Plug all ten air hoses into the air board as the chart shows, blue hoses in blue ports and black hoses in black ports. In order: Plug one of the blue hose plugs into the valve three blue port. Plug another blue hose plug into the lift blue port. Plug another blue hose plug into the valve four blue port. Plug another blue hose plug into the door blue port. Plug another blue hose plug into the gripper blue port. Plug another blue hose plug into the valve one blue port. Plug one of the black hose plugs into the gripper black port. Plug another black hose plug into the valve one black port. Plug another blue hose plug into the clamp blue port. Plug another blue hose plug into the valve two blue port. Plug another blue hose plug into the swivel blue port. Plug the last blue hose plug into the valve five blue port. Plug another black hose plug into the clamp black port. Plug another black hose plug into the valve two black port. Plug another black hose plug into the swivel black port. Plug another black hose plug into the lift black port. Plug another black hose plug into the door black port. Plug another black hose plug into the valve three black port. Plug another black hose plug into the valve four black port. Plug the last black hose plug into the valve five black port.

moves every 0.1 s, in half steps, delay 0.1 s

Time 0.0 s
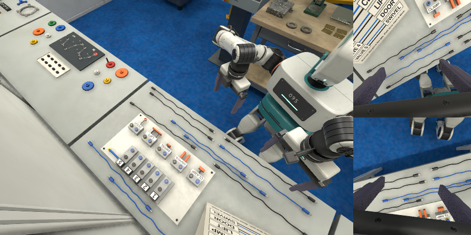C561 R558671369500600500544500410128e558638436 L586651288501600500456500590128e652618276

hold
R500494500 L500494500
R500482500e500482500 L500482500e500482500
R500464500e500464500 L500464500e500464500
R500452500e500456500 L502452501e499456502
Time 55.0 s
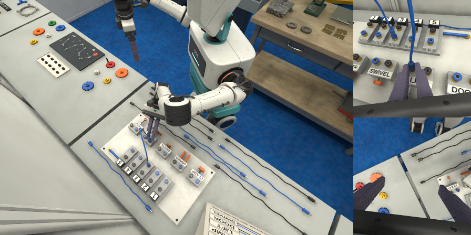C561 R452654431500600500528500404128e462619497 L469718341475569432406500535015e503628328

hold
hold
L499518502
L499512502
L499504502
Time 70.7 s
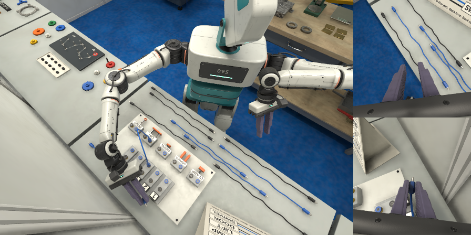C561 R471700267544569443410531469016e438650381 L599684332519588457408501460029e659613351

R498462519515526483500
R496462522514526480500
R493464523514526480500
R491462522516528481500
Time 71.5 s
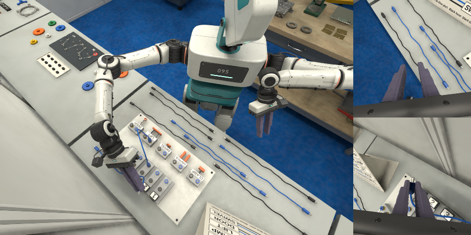C561 R468684277540570441421559515012e432639392 L599684332519588457408501460029e659613350

R494476526514524480500
R493476528516526481500
R493482528517526479500
R494486526515526478500
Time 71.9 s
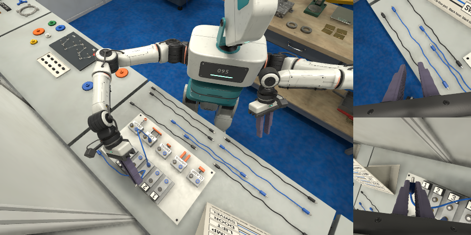C561 R467680282539570441433566534012e430637396 L599684332519588457408501460029e659613350

R491486527515524478500
R491488531517524479500
R493492532517524479500
R492494530515524478500
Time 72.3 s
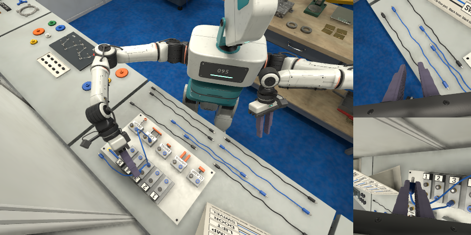C561 R465677289540571442456570556012e428636403 L599684332519588457408501460029e659613350

R491496529515524478500
R491500529517524479500e494494526
R493500528517524479500
R496500527517524479500
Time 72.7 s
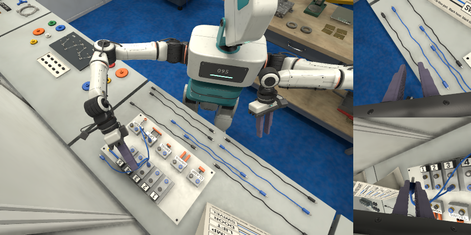C561 R463676295540571442477569569012e426635408 L599684332519588457408501460029e659613350

R493506528517524479500
R493510528517524479500
R493512528517524479500
R493514528518524477500
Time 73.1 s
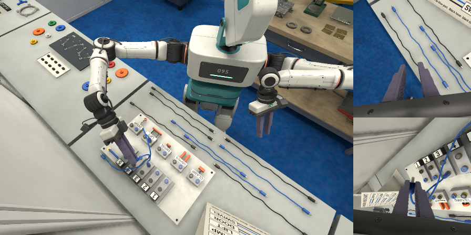C561 R462678301541572444502561579012e425636413 L599684332519588457408501460029e659613350

R491520527518524477500
R493524528517522479500
R494528526516522481500
R496530522517524479500
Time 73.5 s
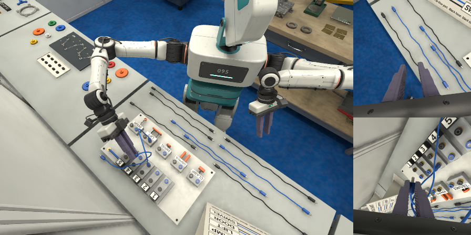C561 R460682307543572445526548584012e424639418 L599684332519588457408501460029e659613350

R496534522519524480500
R495536524519524480500
R496540522519524480500
R497542521517524479500
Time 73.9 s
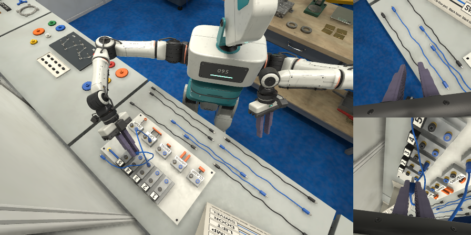C561 R459690312544573447548531582012e423642423 L599684332519588457408501460029e659613350

R500542518519524480500
R501542516519524480500
R502546514518522482500
R501552512515520483500
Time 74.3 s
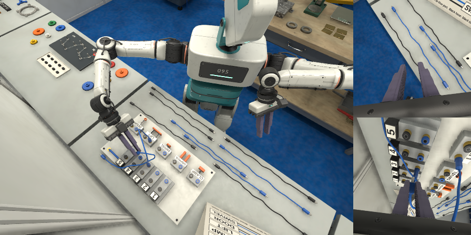C561 R459701317546573449568509573012e422645426 L599684332519588457408501460029e659613350

R501550507511516487500
R500544504508510493500
R499530502
R498518499501502498500
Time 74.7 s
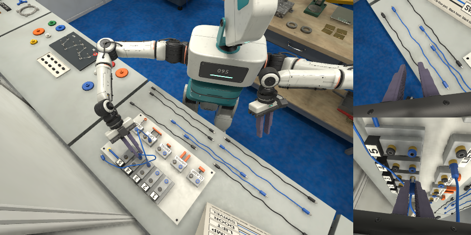C561 R459710318546573450574499568012e422647425 L599684332519588457408501460029e659613350

R500508500
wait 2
R500500500
hold
R502500496
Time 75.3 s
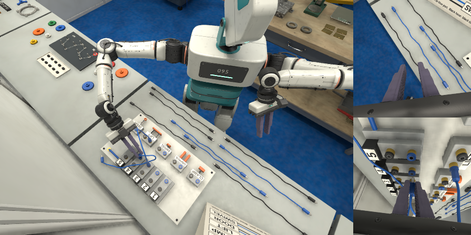C561 R459712318547573450574499567012e422647425 L599684332519588457408501460029e659613350

R505502494
R509502486
R513500482
R514502480
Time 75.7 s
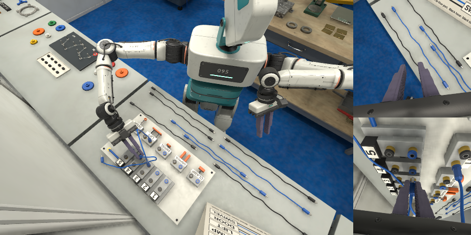C561 R461712316547573450574499567012e422647423 L599684332519588457408501460029e659613350

R511506481
R506510487
R503512495
R501514498
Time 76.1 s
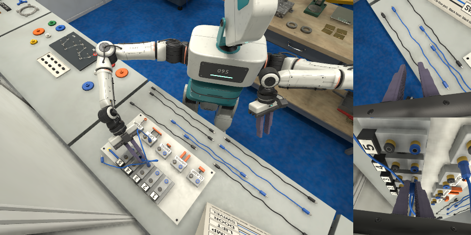C561 R463714312547573450574499567012e423646419 L599684332519588457408501460029e659613350

R499514497
R498510499
R500506500
R502504501
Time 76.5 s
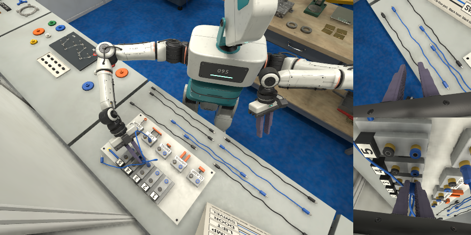C561 R463716312547573450574499567012e423646418 L599684332519588457408501460029e659613350

hold
hold
hold
hold
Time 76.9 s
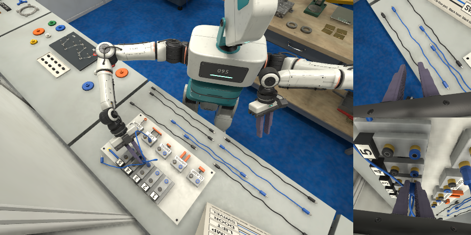C561 R463716312547573450574499567012e423647418 L599684332519588457408501460029e659613350

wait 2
R497500501
R496500503
R496500505
R496500505
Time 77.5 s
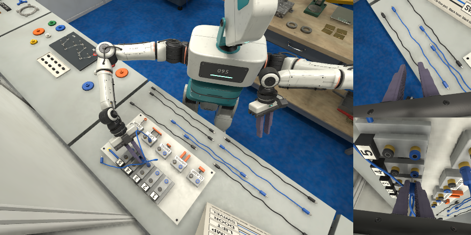C561 R462716312547573450574499567012e423647418 L599684332519588457408501460029e659613350

R497500505
R497500505
R495500506
R494500508
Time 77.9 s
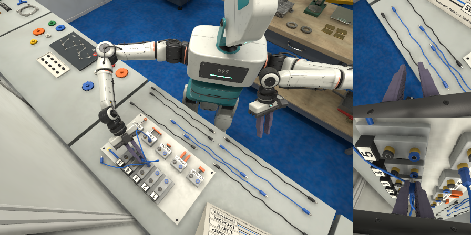C561 R462716313547572449574499567012e423647419 L599684332519588457408501460029e659613350

R491500509
R490500511
R488500512
R486500515
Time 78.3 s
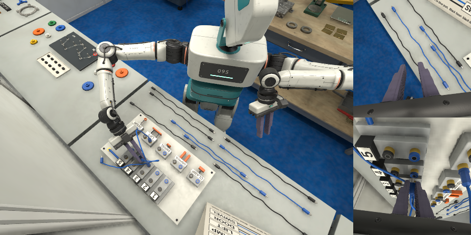C561 R462716313547572449574499567012e423647420 L599684331519588457408501460029e659613350

R482500518
R481502520
L496498503
R483504516
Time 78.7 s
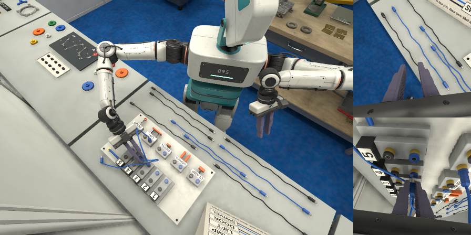C561 R461716314548571448574500567013e423648421 L599684331519588457408501460029e659613350

hold
R486504515 L501498503
hold
R487506514
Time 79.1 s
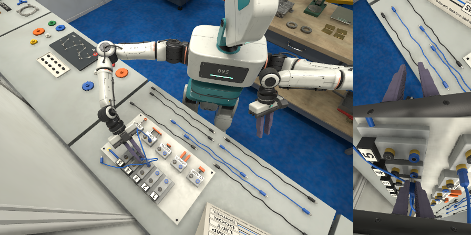C561 R461715314548571448574500567012e422648422 L599684331519588457408501460029e659613350

hold
hold
hold
R488508512
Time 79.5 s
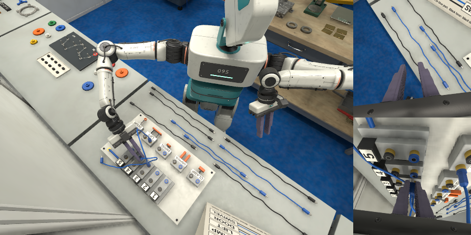C561 R461715314548571448574499567012e422648422 L599684332519588457408501460029e659613350

R487508514
R487508514
R487510514
R487510514 L497500501
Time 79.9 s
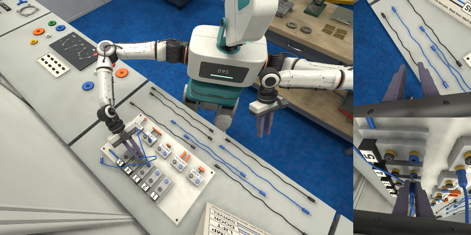C561 R460715315548571448574499567012e422648423 L599684332519588457408501460029e659613350

hold
hold
hold
R494506504
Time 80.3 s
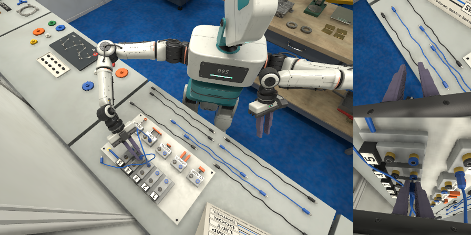C561 R460716316547572449574499567012e422648423 L599684332519588457408501460029e659613350

R497506501
R497500501
R497492501
R497486501
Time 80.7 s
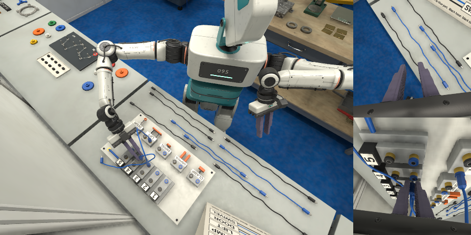C561 R460716315547573450574499567012e422648422 L598684332519588457408501460029e659613350

R496484503
R495488506
R494492508
R493496510
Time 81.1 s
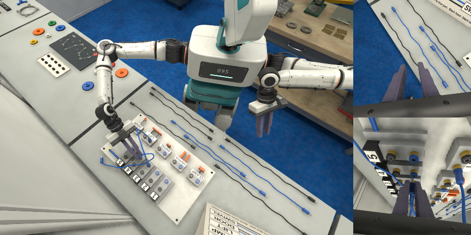C561 R459713316546573450574499567012e422647423 L598684332519588457408501460029e659613350

R494500508
hold
R499502502
hold
hold
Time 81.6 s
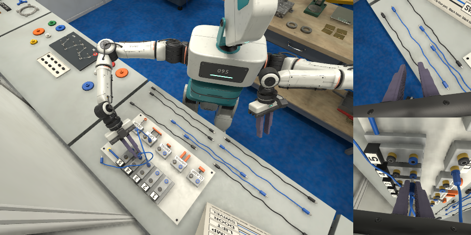C561 R458713318546573450574499567012e422648425 L599684332519588457408501460029e659613350

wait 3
R501502503
hold
R499504502
R500504500
R500504500
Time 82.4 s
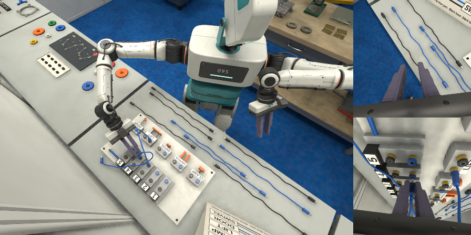C561 R458714318547573450574499567012e422648426 L599684332519588457408501460029e659613350

R500504500
R500506500
R500506500
R500506500
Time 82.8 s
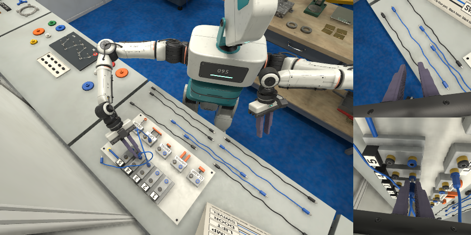C561 R458715318546573450574499567012e422648425 L599684332519588457408501460029e659613350

R502508501
hold
R501508503
hold
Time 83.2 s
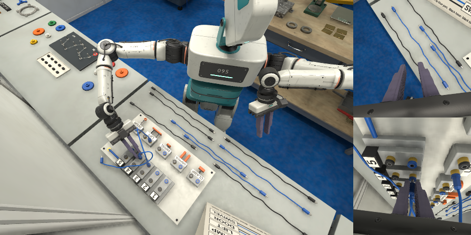C561 R458715318546573449574499567012e422648425 L599684332519588457408501460029e659613350

L500500500
hold
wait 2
R502508501
hold
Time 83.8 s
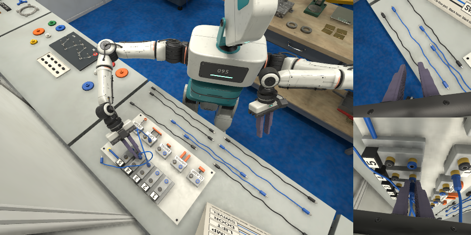C561 R458716318546573449574499567012e422649425 L599684332519588457408501460029e659613350

R500510500
R500512500
R500512500
R500514500
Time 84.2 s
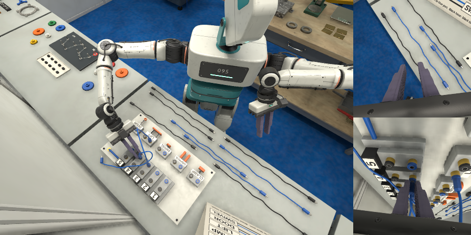C561 R458716318547572449574499567012e422649425 L599683332519588457408501460029e659613350

R500518500
R500518500
R500520500
R500522500
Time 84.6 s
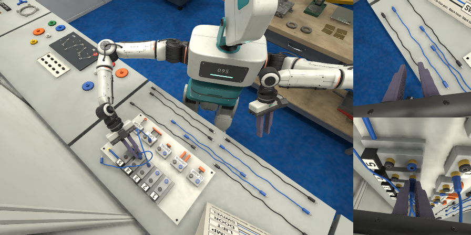C561 R458717318547572449574499567012e422649425 L599683332519588457408500460029e659613350

R500522500
R500522500
R500522500
hold
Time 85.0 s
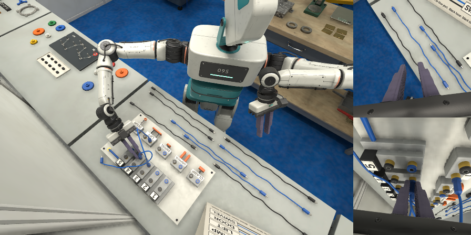C561 R458717318547572448574500567012e422649425 L599683332519588457408500460029e659613350

hold
R500516500
R500512500
R500506500
R500502500
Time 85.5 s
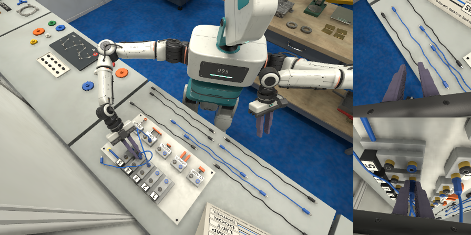C561 R458717318547572449574499567012e422649425 L599684332519588457408501460029e659613350

hold
hold
R500502500502500501516
hold
hold
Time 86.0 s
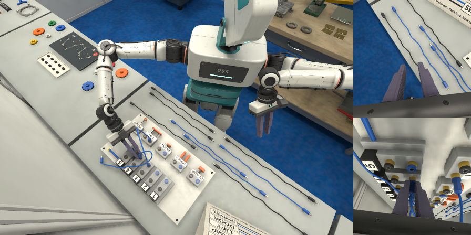C561 R458717318547573450574499567012e422649425 L599683332519588457408501460029e659613350

hold
hold
hold
hold
hold
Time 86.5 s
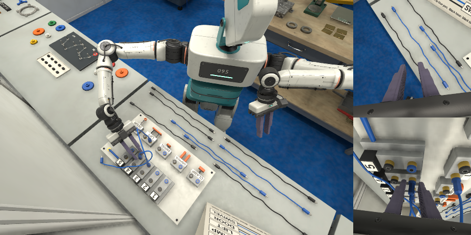C561 R458718318546573450574499567028e422649425 L599683332519588457408501460029e659613350

R496494503
R492486507
R486474515
R481462522
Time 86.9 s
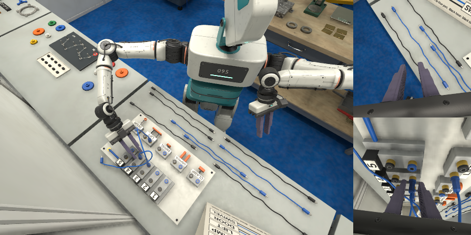C561 R456715320546573450574499567028e422649427 L599684332519588457408501460029e659613350

R478452523
R478444523
R482442523
R487444518
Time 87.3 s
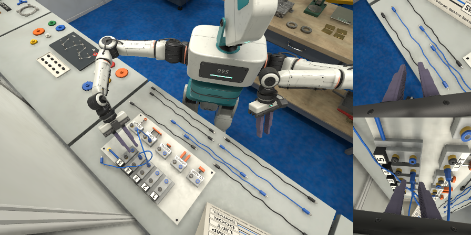C561 R451704324546573450574499567028e422649433 L599684332519588457408501460029e659613350

R490458511
R493472505
hold
R500496500
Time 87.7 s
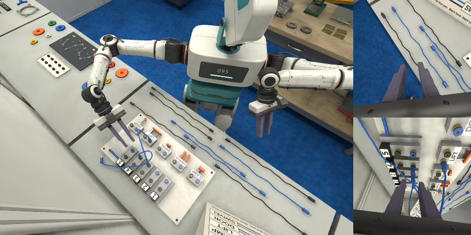C561 R450696327546573450574499567028e423650436 L599684332519588457408501460029e659613350

hold
hold
R494498499502500505500
R486494502505500509505
R474490503508498515500
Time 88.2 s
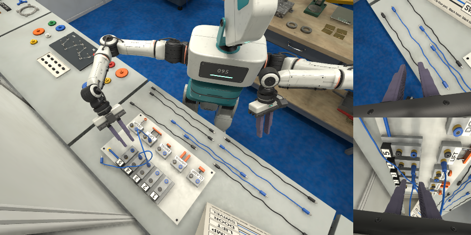C561 R449695327545575451574500567028e423650435 L599683332519588457408501460029e659613350

R461486503512498521504
R457482501514498527500
R457482501516496528506
R453486500517496528500e502466459
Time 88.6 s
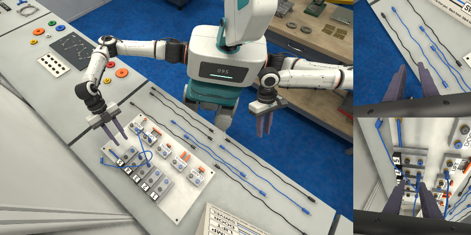C561 R440692327532585459572506569033e422647431 L599684332519588457408501460029e659613350

R451490496519496529503
R451498496519496529500
R453504495519496529500
R454504493519496529500e514468453
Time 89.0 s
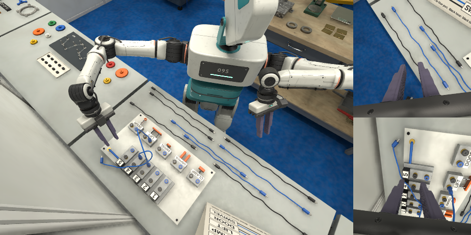C561 R428691327511596474567512573036e424638418 L599684332519588457408501460029e659612350

R457506492519496529504
R459508489519496529500
R461514488522496528500
R464520487522496528500
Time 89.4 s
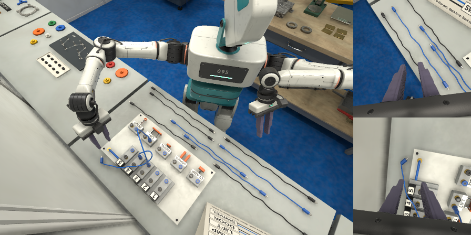C561 R419693324490599490562514577040e428632407 L599683332519588457408501460029e659613351

R469522487520496527503
R470524488521496526500
R470526488521496526500
R472528489523496527500
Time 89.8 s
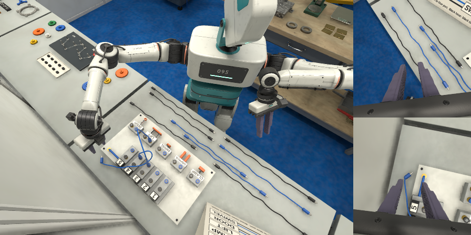C561 R412698322471596505557513581043e433631393 L599684332519588457408501460029e659613351

R476532490524496525500
R479536488524496525500
R482538487524496525500
R486540489524496525500e541538438
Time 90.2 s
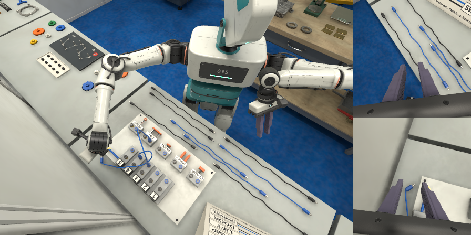C561 R408705320455587519553508585043e440633383 L599683332519588457408501460029e659613351

R489540490524496525500
R497542492521498521500
R503540495516498517500
R502540496511498510500
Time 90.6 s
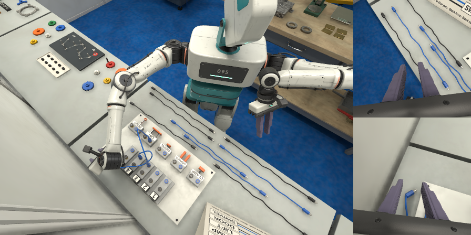C561 R406714318441574532550502586043e450642369 L599684332519588457408501460029e659613351

R499536497506498505500
R499526497
R500516500
hold
